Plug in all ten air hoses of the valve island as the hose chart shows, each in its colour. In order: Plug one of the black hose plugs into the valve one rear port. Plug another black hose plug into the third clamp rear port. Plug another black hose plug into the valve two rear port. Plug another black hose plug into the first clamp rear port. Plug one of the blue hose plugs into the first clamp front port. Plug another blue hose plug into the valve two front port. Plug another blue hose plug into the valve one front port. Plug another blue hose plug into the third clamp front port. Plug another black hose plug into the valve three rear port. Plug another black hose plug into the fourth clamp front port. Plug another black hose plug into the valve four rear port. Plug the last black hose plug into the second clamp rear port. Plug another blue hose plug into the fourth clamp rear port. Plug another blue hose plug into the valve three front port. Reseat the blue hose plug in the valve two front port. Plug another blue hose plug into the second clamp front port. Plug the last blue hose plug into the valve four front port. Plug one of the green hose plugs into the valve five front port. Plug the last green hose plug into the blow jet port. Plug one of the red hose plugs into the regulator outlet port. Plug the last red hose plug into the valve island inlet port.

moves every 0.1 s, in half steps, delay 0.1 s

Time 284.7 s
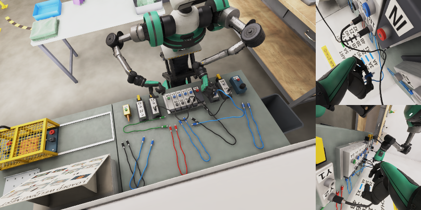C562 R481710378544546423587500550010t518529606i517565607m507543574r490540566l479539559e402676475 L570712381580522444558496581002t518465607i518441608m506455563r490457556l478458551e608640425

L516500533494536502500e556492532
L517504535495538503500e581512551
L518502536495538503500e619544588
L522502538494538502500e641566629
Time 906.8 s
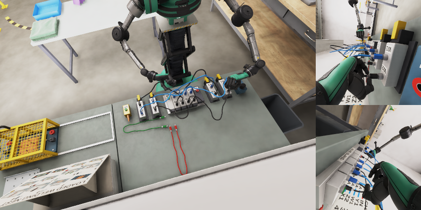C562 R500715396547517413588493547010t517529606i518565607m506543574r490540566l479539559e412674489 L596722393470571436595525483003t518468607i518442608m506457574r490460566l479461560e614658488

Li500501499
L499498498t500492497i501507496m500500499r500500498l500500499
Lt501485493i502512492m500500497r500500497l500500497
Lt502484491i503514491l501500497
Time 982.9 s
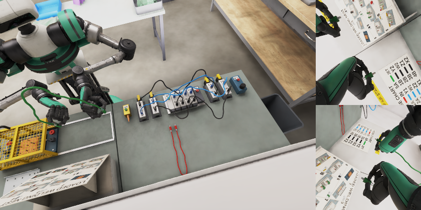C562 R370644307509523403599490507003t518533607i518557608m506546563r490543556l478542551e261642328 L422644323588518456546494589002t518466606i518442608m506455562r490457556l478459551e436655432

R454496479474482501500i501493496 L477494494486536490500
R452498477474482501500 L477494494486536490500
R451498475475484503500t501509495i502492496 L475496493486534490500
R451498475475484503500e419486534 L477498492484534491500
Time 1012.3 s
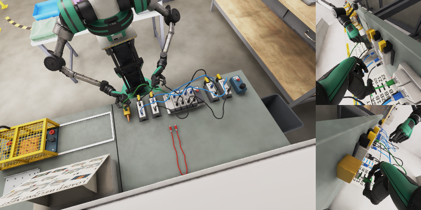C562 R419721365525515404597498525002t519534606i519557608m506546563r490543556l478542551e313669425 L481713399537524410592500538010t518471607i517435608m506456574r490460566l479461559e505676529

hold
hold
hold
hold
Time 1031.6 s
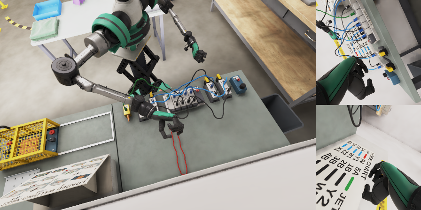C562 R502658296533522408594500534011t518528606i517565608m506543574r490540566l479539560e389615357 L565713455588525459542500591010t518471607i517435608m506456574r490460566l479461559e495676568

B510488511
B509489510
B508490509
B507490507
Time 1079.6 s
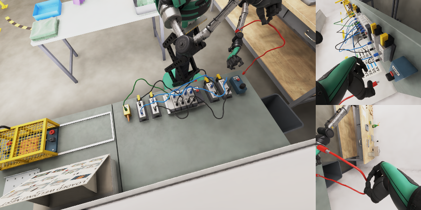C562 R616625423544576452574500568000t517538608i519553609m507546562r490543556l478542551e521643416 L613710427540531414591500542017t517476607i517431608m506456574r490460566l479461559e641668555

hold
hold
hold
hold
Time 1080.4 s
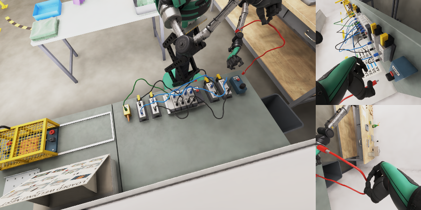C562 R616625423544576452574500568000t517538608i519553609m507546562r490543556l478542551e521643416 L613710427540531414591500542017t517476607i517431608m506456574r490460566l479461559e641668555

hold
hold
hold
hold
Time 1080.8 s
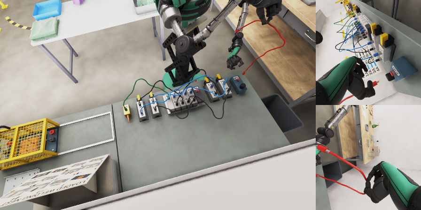C562 R616625423544576452574500568000t517538608i519553609m507546562r490543556l478542551e521643416 L613710427540531414591500542017t517476607i517431608m506456574r490460566l479461559e641668555

hold
hold
hold
hold
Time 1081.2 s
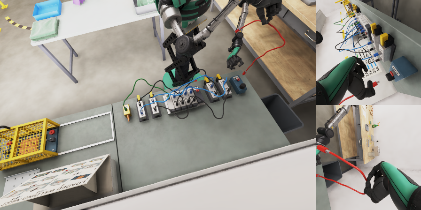C562 R616625423544576452574500568000t517538608i519553609m507546562r490543556l478542551e521643416 L613710427540531414591500542017t517476607i517431608m506456574r490460566l479461559e641668555

hold
hold
hold
hold
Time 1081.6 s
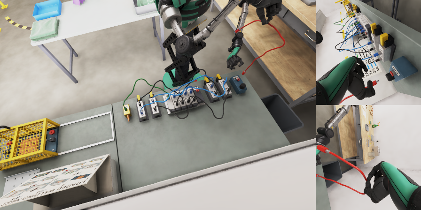C562 R616625423544576452574500568000t517538608i519553609m507546562r490543556l478542551e521643416 L613710427540531414591500542017t517476607i517431608m506456574r490460566l479461559e641668555

hold
hold
hold
hold
hold
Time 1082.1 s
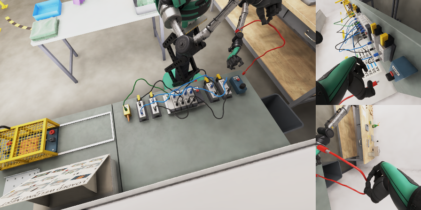C562 R616625423544576452574500568000t517538608i519553609m507546562r490543556l478542551e521643416 L613710427540531414591500542017t517476607i517431608m506456574r490460566l479461559e641668555

hold
hold
hold
hold
hold
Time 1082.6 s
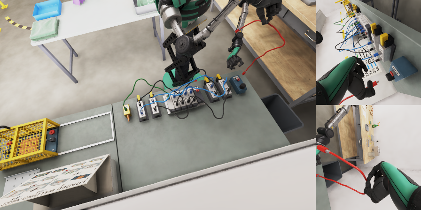C562 R616625423544576452574500568000t517538608i519553609m507546562r490543556l478542551e521643416 L613710427540531414591500542017t517476607i517431608m506456574r490460566l479461559e641668555

hold
hold
hold
hold
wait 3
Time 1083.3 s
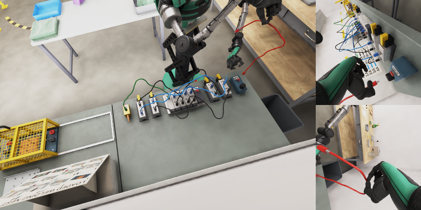C562 R616625423544576452574500568000t517538608i519553609m507546562r490543556l478542551e521643416 L613710427540531414591500542017t517476607i517431608m506456574r490460566l479461559e641668555

hold
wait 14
L506498498500506500500
L513498494500510500500
L521498488500516500500
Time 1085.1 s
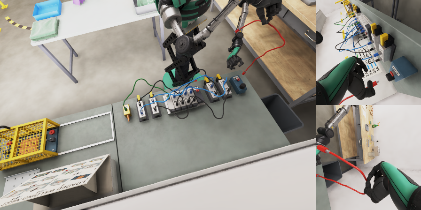C562 R616625423544576452574500568000t517538608i519553609m507546562r490543556l478542551e521643416 L613710427538531413592500540017t517476607i517431608m506456574r490460566l479461559e641667555

L523500484500522500500
L526500482500524500500
L522498480498524501500
L518498477498524501500
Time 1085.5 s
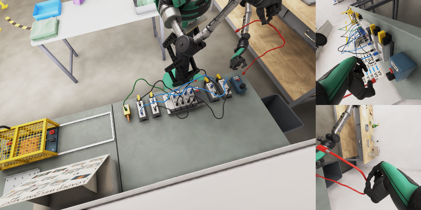C562 R616625423544576452574500568000t517538608i519553609m507546562r490543556l478542551e521643416 L617710424525530408597500526017t517476607i517431608m506456574r490460566l479461559e642665551

L516498477500522500500
L512500475500514500500
L509500474500506500500
L505500475
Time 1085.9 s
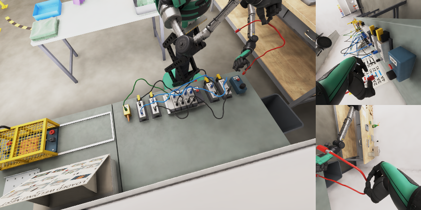C562 R616625423544576452574500568000t517538608i519553609m507546562r490543556l478542551e521643416 L620710419513530405599500514017t517476607i517431608m506456574r490460566l479461559e642665544

L502498479
L500500486
L500500490
hold
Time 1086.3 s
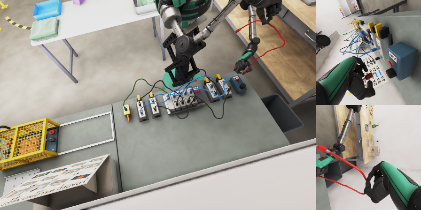C562 R616625423544576452574500568000t517538608i519553609m507546562r490543556l478542551e521643416 L620710415513530405599500513017t517476607i517431608m506456574r490460566l479461559e641665541

hold
hold
L500500500t501495500i501505500
L499498498
Li501505500
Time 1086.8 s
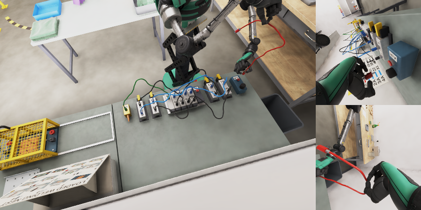C562 R616625423544576452574500568000t517538608i519553609m507546562r490543556l478542551e521643416 L620710414513530405599500513014t517474607i517433608m506456574r490460566l479461559e641665541

Li500505500
Lt500498500i500505500
Li501505500
Lt500497500i501505500
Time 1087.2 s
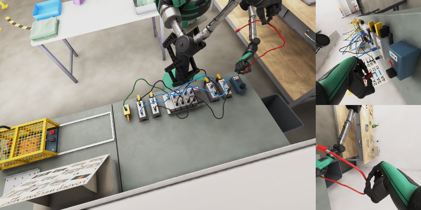C562 R616625423544576452574500568000t517538608i519553609m507546562r490543556l478542551e521643416 L620710414513530405599500513008t518470607i518439608m507456574r490460566l479461559e641665541

Lt500496500i501505500
Lt500498498i500503498
Lt501491495i501508494m500500497r500500498l500500498
Lt502485491i503514490r500500497
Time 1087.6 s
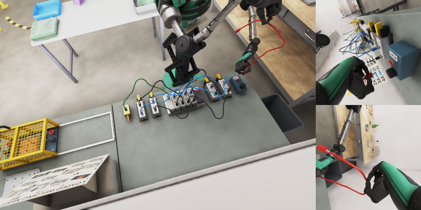C562 R616625423544576452574500568000t517538608i519553609m507546562r490543556l478542551e521643416 L620709414513530405599500513005t517469607i518442608m507456574r490460566l479461559e641665541

Lt502484491i503514491m500500497l501500497
Lt502484491i503515492m500500497r500500497
Lt502484492m500500497r500500497l501499497
Lm500500497
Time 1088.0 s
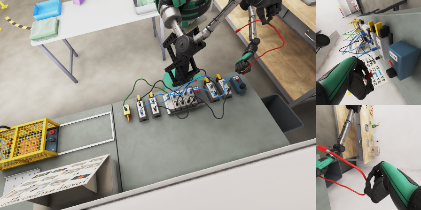C562 R616625423544576452574500568000t517538608i519553609m507546562r490543556l478542551e521643416 L620709414513530405599500513002t518467606i519443606m507456571r490460563l479461557e641665541

Lm500500497r500500497l500500498
Lt502484491m500500497r500499497l500500498
R499502498500498500500 L500502500
R495506496500494500500 L498504501m500500497r500499498l500499498
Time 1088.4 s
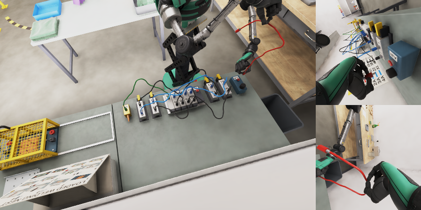C562 R616625423544576453573500568000t517538608i519553609m507546562r490543556l478542551e520644416 L620710414513530405599500513002t518467606i519443607m507456566r490459558l479460553e641665541

R490510490500488500500 L497508502499502498500
R487512485499484498500 L497510502
R485516481499480498500 L497512502m500499498r500499499l500499499
R485518481499480498500 L497512502498502501500
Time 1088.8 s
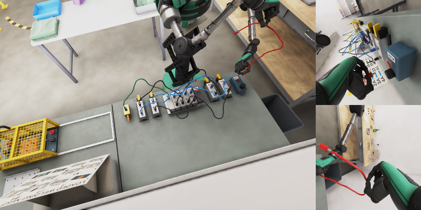C562 R614628421549576457566500575000t517538608i519553609m507546562r490543556l478542551e517646415 L620712414512529405599500513002t518467606i519443607m507456563r490459557l479459552e640666541

R486518480502480499500 L497514502
R486520480502480499500 L497514502r499499499
R486518480499480498500 L497512502497500499500
R485518481499480498500 L497512502
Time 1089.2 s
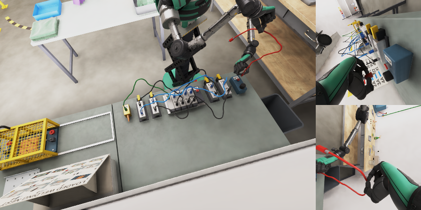C562 R612631417555575463556499583000t517538608i519553609m507546562r490543556l478542551e514649415 L619714415511529405599500512003t518467606i519443607m507455562r490458556l478459551e639668540

R485516481499480498500 L497514502499502498500
R485518481500480500500 L497514502
R486520480499480498500 L498514501500502500500
R486520480499480498500 L497514502498502501500
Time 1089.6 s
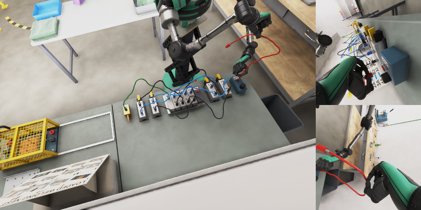C562 R609635413561574472542499591000t517538608i519553609m507546562r490543556l478542551e511652415 L619717415510528404599500511003t518467606i519443607m507455562r489457556l478459551e637670540

R487518482499482498500 L497512502
R487512485500484500500 L497510502
R490510490500488500500 L498508501499500498500
R494508492500492500500 L499506503
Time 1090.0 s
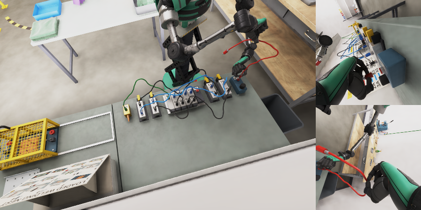C562 R607638410564573479532499595000t517538608i519553609m507546562r490543556l478542551e510653416 L618720415510527404599500510003t518467606i519443607m507455562r489457556l478459551e636672540

R497506495500494500500
hold
L500500500
hold
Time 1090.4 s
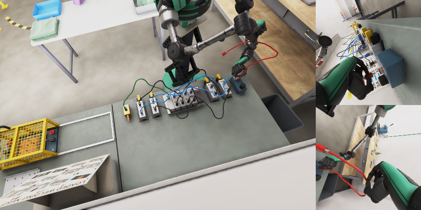C562 R606639410565573481529499596000t517538608i519553609m507546562r490543556l478542551e510653416 L618720416510527404599500510003t518467606i519443607m507455562r489457556l478459551e636672540

hold
hold
hold
hold
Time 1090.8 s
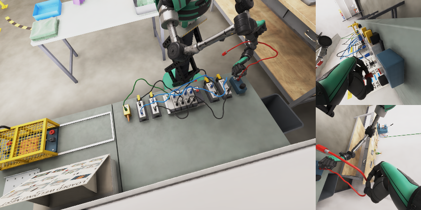C562 R606639410565573480529499596000t517538608i519553609m507546562r490543556l478542551e510653416 L618720416510527404599500510003t518467606i519443607m507455562r489457556l478459551e636672540

hold
hold
hold
hold
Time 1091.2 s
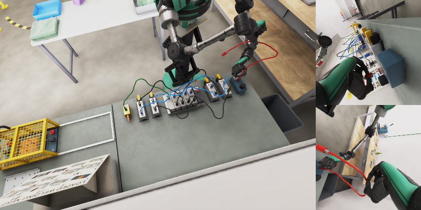C562 R606639410565573480529499596000t517538608i519553609m507546562r490543556l478542551e510653416 L618720416510527404599500510003t518467606i519443607m507455562r489457556l478459551e636672540

hold
hold
hold
hold
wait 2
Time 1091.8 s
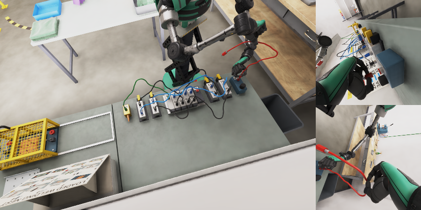C562 R606639410565573480529499596000t517538608i519553609m507546562r490543556l478542551e510653416 L618720416510527404599500510003t518466606i519443607m507455562r489457556l478459551e636672540

hold
hold
hold
hold
Lt503484490i503514492
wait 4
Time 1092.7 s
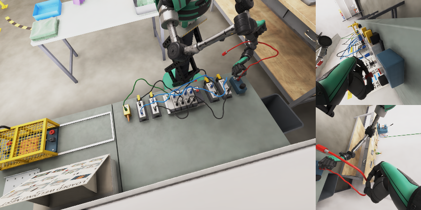C562 R606639410565573480529499596000t517538608i519553609m507546562r490543556l478542551e510653416 L618720416510527404599500510002t519466606i518443608m507455562r489457556l478459551e636672540

hold
hold
hold
L500500500498500501500
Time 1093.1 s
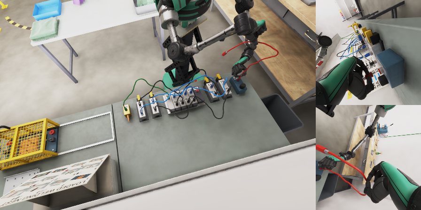C562 R606639410565573480529499596000t517538608i519553609m507546562r490543556l478542551e510653416 L618720416510527404599500510002t519466606i518443608m507455562r489457556l478459551e636672540

L500504500497500502500
L502508499493500505500
L502510499491500504500
L502510499491500504500t501485491i504515490
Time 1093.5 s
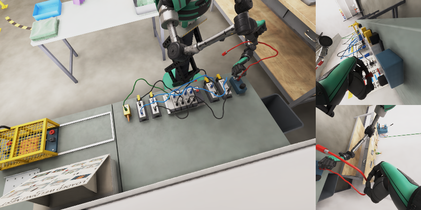C562 R606639410565573480529499596000t517538608i519553609m507546562r490543556l478542551e510653416 L618721415509524403599502510002t519466606i518443608m507455562r489457556l478459551e633675540

hold
L500502500497500502500
hold
hold
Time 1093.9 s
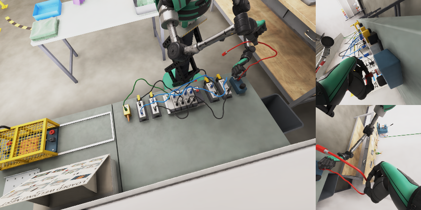C562 R606639410565573480529499596000t517538608i519553609m507546562r490543556l478542551e510653416 L619722415509521403599504510002t519466606i518443608m507455562r489457556l478459551e632677540

hold
hold
L501498502501500494500
L499498503503500491500
L501498504504500488500
